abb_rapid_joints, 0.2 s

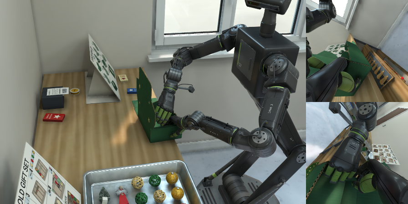R joints 60 22 -73 98 50 -53 -15, 498 53 905, 40 0 -92, 15 99 7, 8, tips 15 37 125, 22 62 127, 4 56 125, -12 57 121, -27 60 109. L joints 41 46 -67 106 70 -35 -53, 448 69 831, 44 -16 -88, 5 99 -15, 3, tips 14 -43 121, 23 -60 124, 4 -60 124, -13 -59 122, -28 -61 109. Torso joints 443. Base. Camera 805 1357 1791, -17 -85 -51, -98 19 2
T_ROB_R: MoveAbsJ [59.5,22.2,-73.2,98.5,49.6,-53.3,-14.8], vmax, fine, tool0;
T_ROB_R: g_MoveTo 7.5;
T_ROB_R: Set_thumb [15.1,36.9,124.6];
T_ROB_R: Set_index [22.1,62.4,127.1];
T_ROB_R: Set_middle [4.2,56.5,125.0];
T_ROB_R: Set_ring [-12.1,57.1,121.1];
T_ROB_R: Set_little [-27.2,59.5,109.1];
T_ROB_L: MoveAbsJ [41.4,45.6,-67.3,106.4,69.7,-34.7,-52.9], vmax, fine, tool0;
T_ROB_L: g_MoveTo 2.7;
T_ROB_L: Set_thumb [14.1,-42.6,120.9];
T_ROB_L: Set_index [22.7,-60.5,124.4];
T_ROB_L: Set_middle [4.0,-60.1,123.6];
T_ROB_L: Set_ring [-13.5,-59.4,121.8];
T_ROB_L: Set_little [-27.7,-61.1,109.1];
Set_torso [442.7];
Set_base [0.0,0.0,0.0];

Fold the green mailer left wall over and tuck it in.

T_ROB_R: MoveAbsJ [59.1,22.3,-72.5,97.5,52.3,-50.5,-17.3], vmax, fine, tool0;
T_ROB_R: g_MoveTo 5.5;
T_ROB_R: Set_thumb [15.0,37.2,123.9];
T_ROB_R: Set_index [21.1,57.8,126.0];
T_ROB_R: Set_middle [4.2,56.4,125.1];
T_ROB_R: Set_ring [-12.0,57.9,122.0];
T_ROB_L: MoveAbsJ [41.2,45.3,-67.8,105.5,70.1,-34.4,-53.7], vmax, fine, tool0;
T_ROB_L: g_MoveTo 0.0;
T_ROB_L: Set_thumb [18.1,-71.5,104.9];
T_ROB_L: Set_index [20.3,-41.5,116.4];
T_ROB_L: Set_middle [4.7,-51.8,119.7];
T_ROB_L: Set_ring [-12.5,-55.8,120.8];
T_ROB_L: Set_little [-27.7,-58.5,109.0];
Set_base [-0.1,0.1,0.0];
